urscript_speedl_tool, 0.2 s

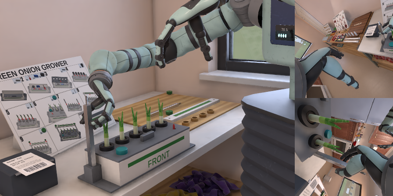R -155 259 805, -55 59 -59, 74 1 -67, 30, tips 13 18 105, 20 61 105, 6 61 105. L 65 86 623, 0 100 0, 93 0 38, 81, tips 13 10 103, 18 -89 104, 3 -90 105. Base. Camera 421, -1 25 97, 100 5 0

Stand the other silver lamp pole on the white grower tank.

speedl(in_tool([0.007, -0.001, -0.054, 0.00, 0.00, 0.00]), a=5) # right
rq_move(159) # right
set_thumb([0.000, 0.000, 0.000]) # right
set_index([0.000, 0.000, 0.000]) # right
set_middle([0.000, 0.000, 0.000]) # right
speedl(in_tool([-0.001, -0.002, 0.001, 0.00, 0.00, 0.00]), a=5) # left
rq_move(0) # left
set_thumb([0.000, 0.000, 0.000]) # left
set_index([0.000, 0.000, 0.000]) # left
set_middle([0.000, 0.000, 0.000]) # left
set_base([0.000, 0.000, 0.00])
